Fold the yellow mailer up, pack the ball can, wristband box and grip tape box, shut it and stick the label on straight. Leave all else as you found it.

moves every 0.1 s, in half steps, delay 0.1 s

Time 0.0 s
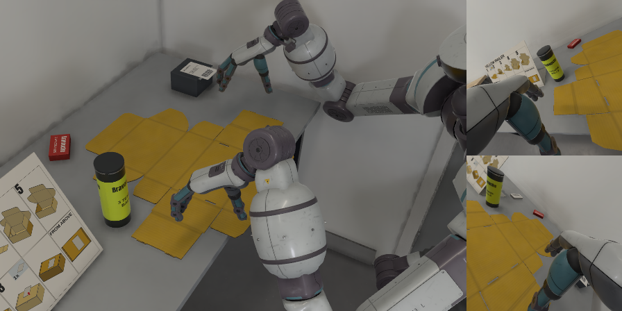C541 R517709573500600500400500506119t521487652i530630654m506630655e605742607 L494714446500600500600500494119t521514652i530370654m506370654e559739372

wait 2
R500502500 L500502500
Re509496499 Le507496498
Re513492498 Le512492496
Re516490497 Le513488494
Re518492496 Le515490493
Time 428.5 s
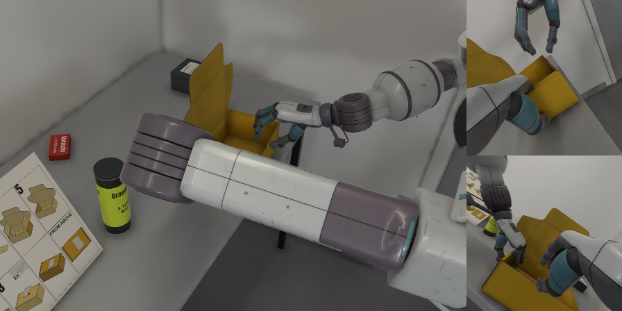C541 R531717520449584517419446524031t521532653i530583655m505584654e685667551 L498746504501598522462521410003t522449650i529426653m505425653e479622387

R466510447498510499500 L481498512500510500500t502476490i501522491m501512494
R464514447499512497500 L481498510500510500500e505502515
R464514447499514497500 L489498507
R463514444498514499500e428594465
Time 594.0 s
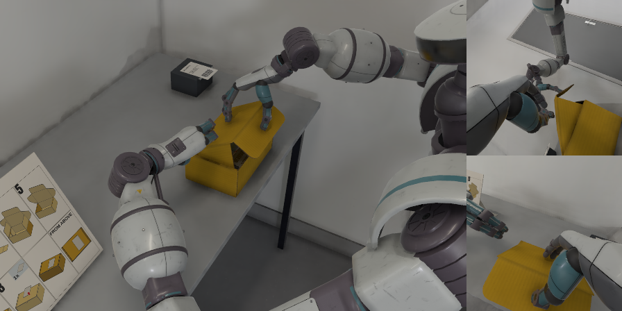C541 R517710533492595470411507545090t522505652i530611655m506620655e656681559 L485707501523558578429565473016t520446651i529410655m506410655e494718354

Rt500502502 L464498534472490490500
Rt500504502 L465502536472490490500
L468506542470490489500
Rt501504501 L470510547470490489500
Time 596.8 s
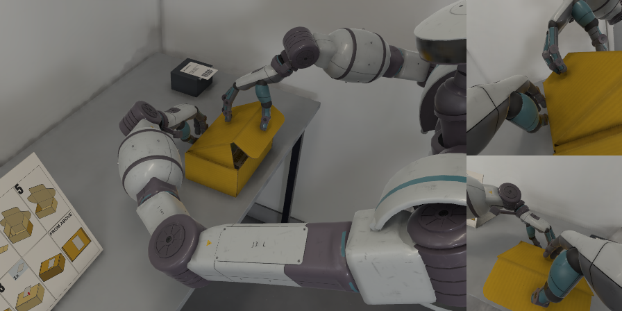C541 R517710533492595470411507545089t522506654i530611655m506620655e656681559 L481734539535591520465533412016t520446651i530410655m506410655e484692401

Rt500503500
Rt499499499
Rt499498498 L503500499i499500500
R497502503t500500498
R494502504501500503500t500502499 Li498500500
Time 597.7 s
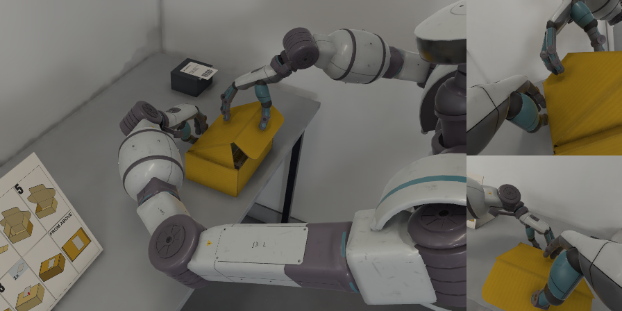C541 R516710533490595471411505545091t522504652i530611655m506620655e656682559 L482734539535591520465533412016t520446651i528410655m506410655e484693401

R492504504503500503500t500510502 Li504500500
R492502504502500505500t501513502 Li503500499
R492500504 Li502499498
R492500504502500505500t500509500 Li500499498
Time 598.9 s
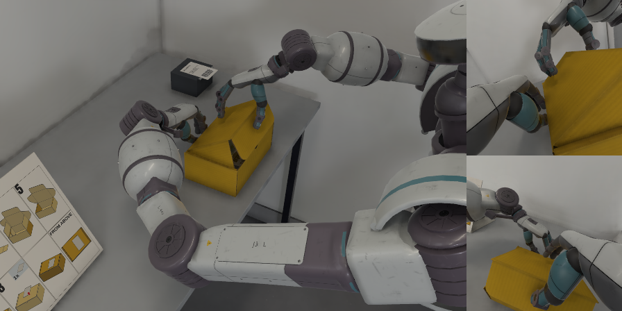C541 R512710536485595473411499545091t522504652i530611655m506620655e655684558 L482734539535591520465533412015t520446651i527412656m506410655e484692401

R498502499502500501500 Li507496499
R497500501504500506500t499512502 Li507492498
R496500501505500508500t499512501 Li504491498
R496500501505500510500t499509500 Li499492499
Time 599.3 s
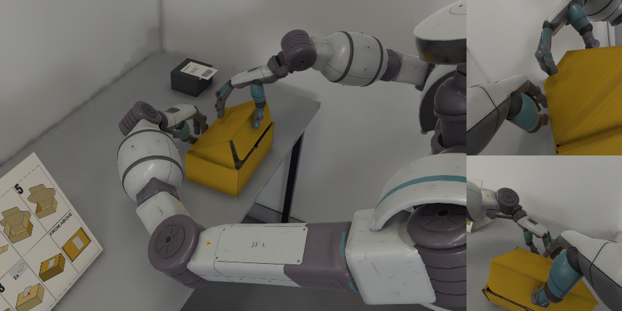C541 R512710536484595474411497545090t522506654i530611655m506620655e656684558 L481734539535591520466533412016t520446651i533410654m506410655e484693400

R495498502505500510500t499504499 Li495496500
R495498502505502510500t499500499 Li493501502
R495498502505500510500t499500499 Li494509501
R495498502505500510500t499502499 Li496509501
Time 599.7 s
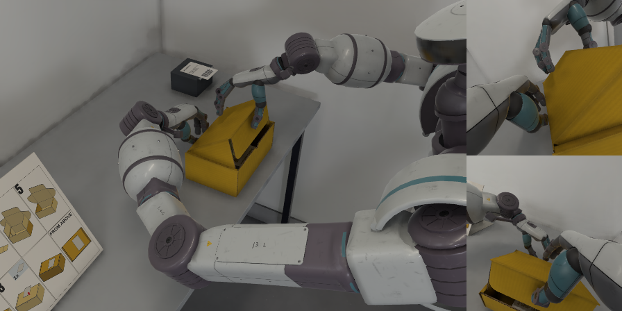C541 R511709536478595477411490545090t521505653i530611655m506620655e658684557 L482734539535591520465533412018t520446651i529405654m506410655e484693400

R495500502505500510500 Li500510501
R495500502505500508500 Li505508501
R495500502504500508500t500507501 Li506505500
Rt500510501 Li506500499
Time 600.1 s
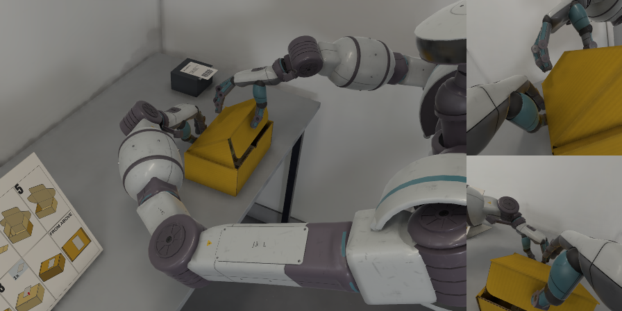C541 R510708536472594480412483544092t521503652i530611655m506620655e660684556 L482734539535591520465533412014t520446651i526413656m506410655e484692401

R497502501t501512502 Li507491499
Rt500513502 Li507491499
Rt501513502 Li505491498
Rt500511501 Li501491499
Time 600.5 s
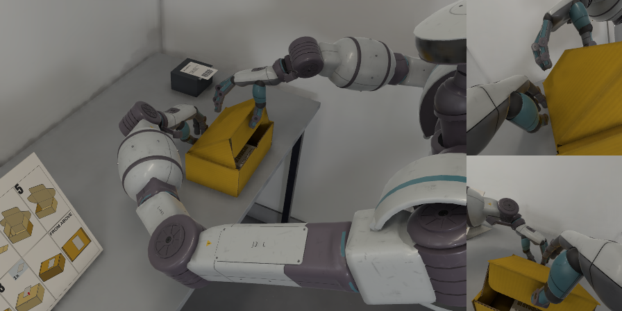C541 R510708537471594481412482544089t522506654i530611655m506620655e661685556 L481734539535591520465533412015t520446651i533411654m506410655e484693400

Rt499504500 Li496494499
Rt498495499 Li493498502
Rt498491498i500491500m500491500 Li493508502
Ri501491501 Li494509501
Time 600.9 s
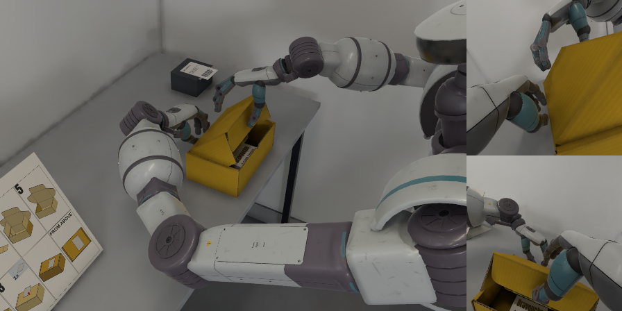C541 R510708537471594481412481544086t522510654i530611655m506620655e661685556 L482734539535591520465533412019t520446650i530403654m506410655e484693400

Rt499500499m499492500 Li500509500
Rt500506500i501494501m499493501 Li503501500
Rt501510500i500493500m500493500 Li504499500
Rt501513501i500492500m500493500 Li503497500
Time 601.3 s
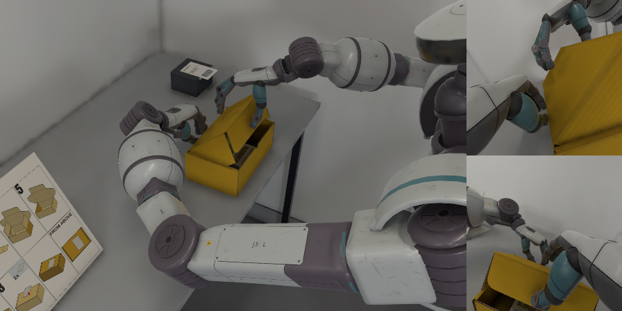C541 R510708537471594481412481544083t521503652i531602656m505610655e661685556 L482734539535591520465533412014t520446651i527413655m506410655e484693401

Ri500493500m500493500 Li504496499
Rt501508502i500493500m500494501 Li505494499
Rt500504502i500493500m500494501 Li505494499
Rt500499501i500493499m500494500 Li503495501
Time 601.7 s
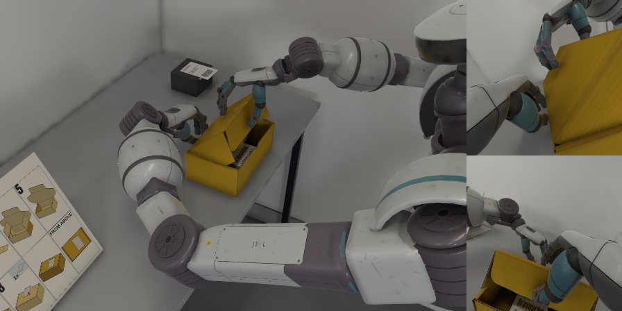C541 R510708537471594481412481544066t522511654i531592656m505601655e661685556 L481734539535591520465533412016t520446651i531410654m506410655e484692401

Rt499495500i499493500m500493500 Li500497502
Rt499492498i499493499m500493499 Li497502502
Ri499494499m501493499 Li494506501
Rt499498498i500496499m501493499 Li494508500
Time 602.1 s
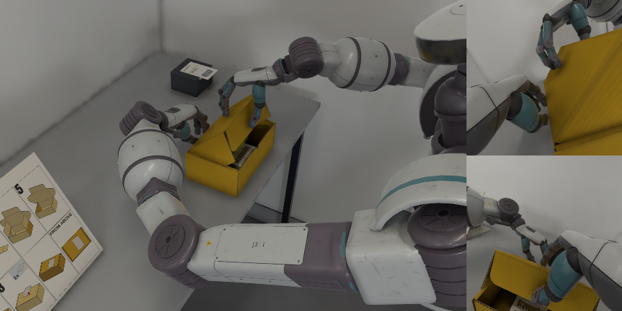C541 R510708537471594481412481544064t521504654i530583655m505593655e661685556 L481734539535591520465533412017t520446651i532407655m506410655e484692400

Rt499504499 Li496508499
Rt498506499m500497500 Li501501499
Rt497508500i500498500 Li503497500
Rt497511501i500497500 Li503495500
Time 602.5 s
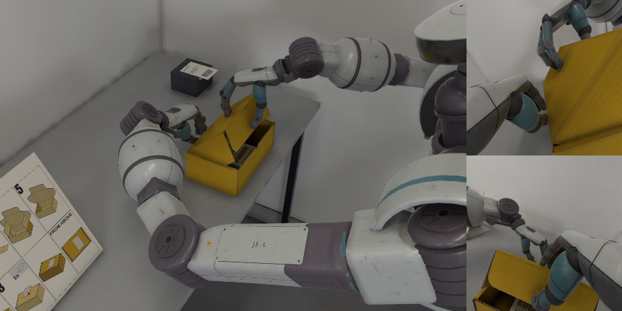C541 R510708537470594481412481544061t521502652i530581655m506586654e661685556 L482734539535591520465533412013t520446651i526415655m506410655e484693401

Rt498514501i500495500m500498500 Li503495500
Rt497510502i500495500 Li504493499
Rt497507502i500494499 Li505493499
Rt498504501i500496499 Li504493500
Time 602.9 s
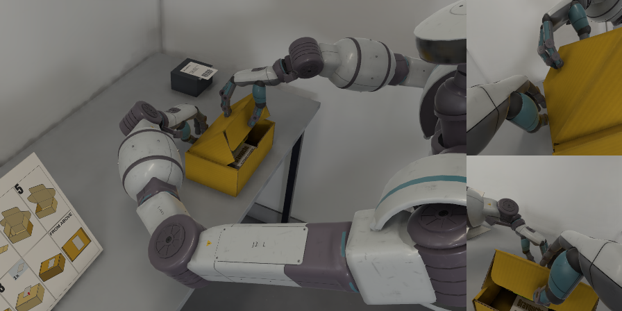C541 R509708537470594481412481544052t519510653i530579655m506585655e661685556 L482734539535591520465533412016t520446651i530410654m506410655e484692401

Li501496501
Li498501502
Li495506502
R500504500501500503500 Li494509501
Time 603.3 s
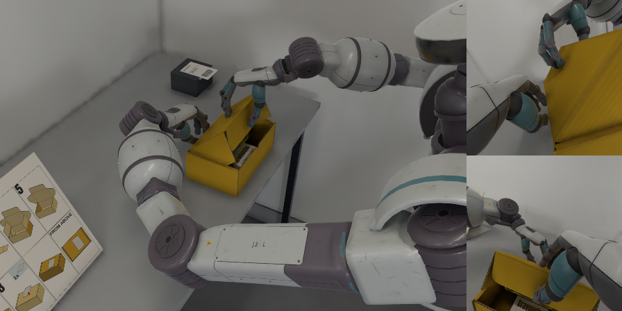C541 R510708537470594481412481544051t518510654i530577655m506584655e661685556 L482734539535591520465533412018t520446650i532406655m506410655e484692401

R503508499504500508500 Li495512499
R505512498505500508500 Li500504499
R508512496505500510500t498494499i500503500m500501500 Li503497499
R508512496507500511500t498491498i500504500 Li503494500
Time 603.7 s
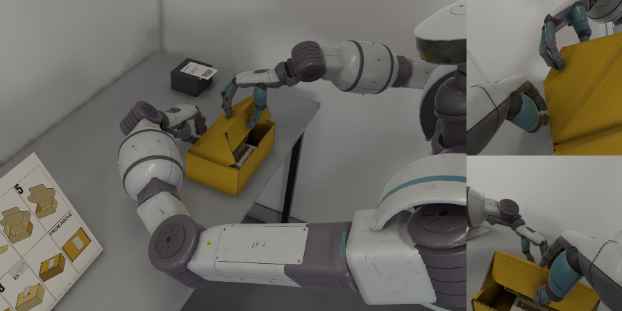C541 R510709536467593483413477544050t518510654i530577655m506584655e663685555 L482734539535591520465533412012t520446651i526417655m506410655e484693401

R508514496507500511500i500504500 Li502495500
R508514496505500510500i500503500
R508514496505500510500t500502500i500501500
R506514496507500511500t500504500i500498500
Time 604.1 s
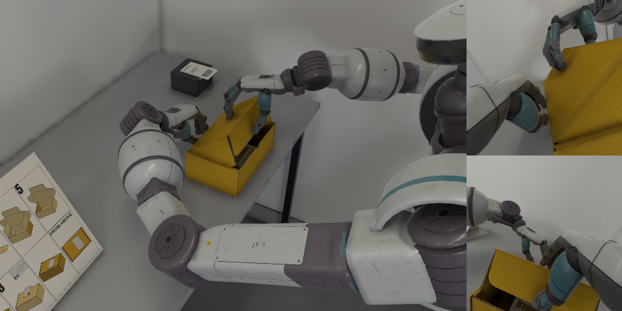C541 R512711536460591486415469543063t517500652i530582655m506586655e669687552 L482734539535591520465533412015t520446651i529411655m506410655e484693401

R506514496507500511500
R506512496505500510500e521514482
R505514498505500510500t501506501i500497500 Li501499499
R505514498505500510500t502510501i500495499m500498499
